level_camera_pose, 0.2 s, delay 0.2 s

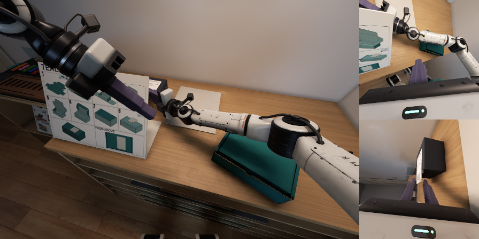R -144 418 533, -67 19 72, 13 98 -14, 28. L -75 249 239, 63 78 0, 76 -61 -23, 0. Base. Head 0 49. Camera 497, 0 75 66, 100 0 0
R464605383433519572513598486028 L481562310563578500576439477000 B500500500 E500500

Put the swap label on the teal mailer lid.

R463605386433519572513598486000
